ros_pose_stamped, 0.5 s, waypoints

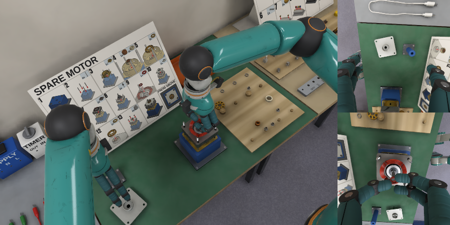R 523 -42 144, 0 0 -100, -99 12 0, 3, tips 0 -12 130, 12 10 131, -12 7 130. L 597 224 173, -1 1 -100, 97 -25 -1, 126, tips 0 75 145, 12 -73 147, -12 -74 147. Base. Camera 277 262 778, 44 -36 -82, -75 -65 -11
right_pose: {position: {x: 0.5227, y: -0.0421, z: 0.1438}, orientation: {x: 0.665, y: -0.747, z: 0.001, w: 0.001}}
right_gripper: {position: 0.0035}
right_thumb: {thumb_x: 0.0000, thumb_y: -0.0122, thumb_z: 0.1296}
right_index: {index_x: 0.0115, index_y: 0.0098, index_z: 0.1308}
right_middle: {middle_x: -0.0115, middle_y: 0.0071, middle_z: 0.1300}
left_pose: {position: {x: 0.5969, y: 0.2240, z: 0.1733}, orientation: {x: -0.791, y: -0.612, z: 0.000, w: 0.004}}
left_gripper: {position: 0.1261}
left_thumb: {thumb_x: 0.0000, thumb_y: 0.0753, thumb_z: 0.1453}
left_index: {index_x: 0.0115, index_y: -0.0734, index_z: 0.1466}
left_middle: {middle_x: -0.0115, middle_y: -0.0738, middle_z: 0.1466}
base: {forward: 0.0000, left: 0.0000, turn_left: 0.000}

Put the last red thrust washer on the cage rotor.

right_pose: {position: {x: 0.5228, y: -0.0430, z: 0.1291}, orientation: {x: 0.664, y: -0.748, z: 0.000, w: -0.001}}
right_gripper: {position: 0.0001}
right_thumb: {thumb_x: 0.0000, thumb_y: -0.0100, thumb_z: 0.1285}
right_index: {index_x: 0.0115, index_y: 0.0070, index_z: 0.1296}
right_middle: {middle_x: -0.0115, middle_y: 0.0076, middle_z: 0.1308}
left_pose: {position: {x: 0.5966, y: 0.2238, z: 0.1733}, orientation: {x: -0.790, y: -0.612, z: 0.001, w: 0.008}}
left_thumb: {thumb_x: 0.0000, thumb_y: 0.0752, thumb_z: 0.1453}
left_index: {index_x: 0.0115, index_y: -0.0732, index_z: 0.1469}
left_middle: {middle_x: -0.0115, middle_y: -0.0734, middle_z: 0.1467}
